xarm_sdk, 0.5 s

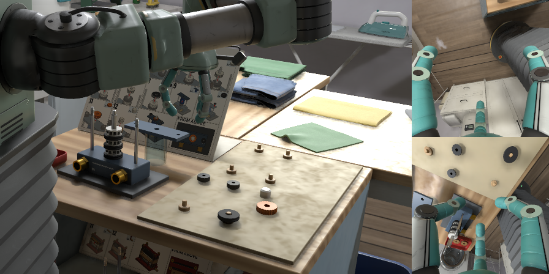R 434 -326 1067, 0 1 -100, -92 38 0, 57, tips 0 -36 146, 31 18 147, -31 18 147. L 360 275 1176, 0 0 -100, 0 -100 0, 142, tips 0 82 147, 71 -41 147, -71 -41 147. Base. Camera -762 -519 1429, 94 12 -33, 15 -99 7
right.set_servo_cartesian([433.7, -325.9, 1066.6, -179.9, 0.4, -112.4])
right.set_gripper_position(338)
right.move_thumb(0.0, -36.4, 146.5)
right.move_index(31.4, 18.2, 146.8)
right.move_middle(-31.2, 18.1, 146.5)
left.set_servo_cartesian([359.8, 274.6, 1176.0, 179.9, 0.1, 0.0])
left.set_gripper_position(850)
left.move_thumb(0.0, 82.0, 146.6)
left.move_index(71.1, -41.0, 146.5)
left.move_middle(-71.1, -41.0, 146.5)
base.move(0.0, 0.0, 0.0)

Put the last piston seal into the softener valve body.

right.set_servo_cartesian([389.6, -397.0, 1026.9, -180.0, 0.1, -112.4])
right.set_gripper_position(343)
right.move_thumb(0.0, -36.5, 146.5)
right.move_index(31.6, 18.5, 146.8)
right.move_middle(-32.1, 18.1, 146.5)
left.set_servo_cartesian([359.7, 274.3, 1176.1, 179.9, 0.1, 0.0])
base.move(0.1, 0.2, 0.0)
